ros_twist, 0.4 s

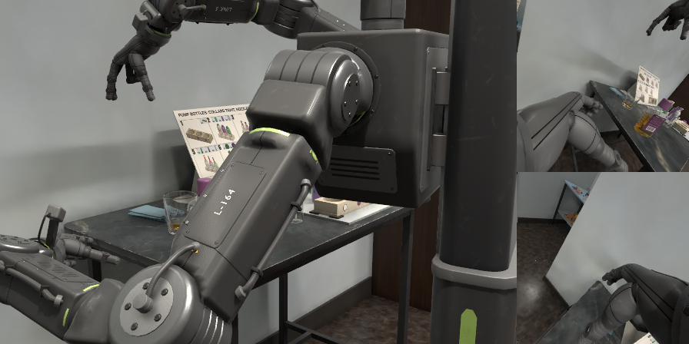R 536 20 335, 0 0 -100, 100 0 0, 81, tips 13 -11 103, 20 89 104, 5 89 105, -9 34 56, -18 33 50. L 448 208 94, -30 -88 -36, -94 33 -2, 81, tips 13 10 103, 18 -89 104, 3 -90 105, -11 -90 102, -24 -88 86. Base. Camera -190 805 397, 48 -85 -20, -87 -49 -1

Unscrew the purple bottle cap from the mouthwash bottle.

right_twist: {linear: {x: 0.000, y: 0.000, z: 0.000}, angular: {x: 0.00, y: 0.00, z: 0.00}}
right_gripper: {position: 0.081}
right_thumb: {thumb_x: 0.000, thumb_y: 0.000, thumb_z: 0.000}
right_index: {index_x: 0.000, index_y: 0.000, index_z: 0.000}
right_middle: {middle_x: 0.000, middle_y: 0.000, middle_z: 0.000}
right_ring: {ring_x: 0.000, ring_y: 0.000, ring_z: 0.000}
right_little: {little_x: 0.000, little_y: 0.000, little_z: 0.000}
left_twist: {linear: {x: 0.023, y: -0.266, z: -0.021}, angular: {x: -0.24, y: 0.07, z: -0.42}}
left_gripper: {position: 0.081}
left_thumb: {thumb_x: 0.000, thumb_y: 0.000, thumb_z: 0.000}
left_index: {index_x: 0.000, index_y: 0.000, index_z: 0.000}
left_middle: {middle_x: 0.000, middle_y: 0.000, middle_z: 0.000}
left_ring: {ring_x: 0.000, ring_y: 0.000, ring_z: 0.000}
left_little: {little_x: 0.000, little_y: 0.000, little_z: 0.000}
cmd_vel: {linear: {x: 0.000, y: 0.000}, angular: {z: 0.000}}
